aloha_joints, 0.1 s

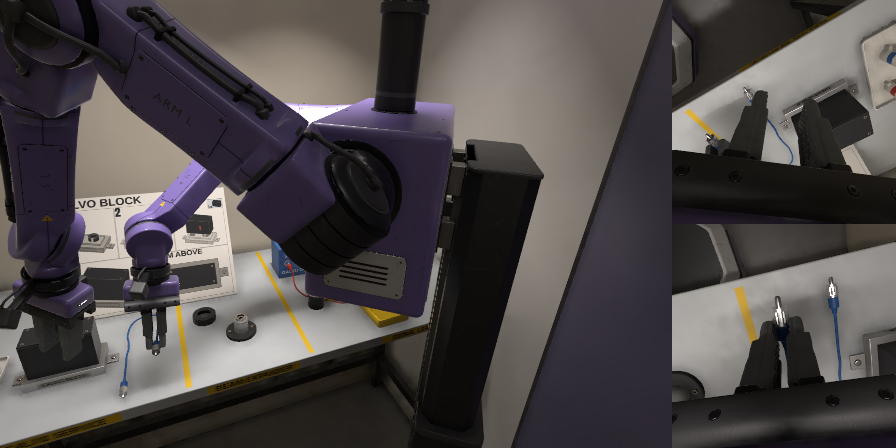R joints 94 -7 51 70 111 53 -83, 455 116 93, -11 23 -97, 78 62 6, 12. L joints 136 13 7 109 133 24 119, 510 252 177, 19 0 -98, 98 6 19, 32. Torso joints 839. Base. Camera -32 599 627, 24 -88 -41, -96 -28 5
[2.372, 0.225, 0.124, 1.903, 2.329, 0.422, 2.082, 0.34, 1.647, -0.127, 0.890, 1.229, 1.940, 0.923, -1.447, 0.13, 0.839, 0.000, 0.000, 0.000]

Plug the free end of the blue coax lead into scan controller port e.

[2.282, 0.114, 0.158, 1.820, 2.422, 0.504, 2.230, 0.34, 1.628, 0.043, 0.928, 1.386, 1.956, 0.749, -1.398, 0.00, 0.839, 0.000, 0.000, 0.000]
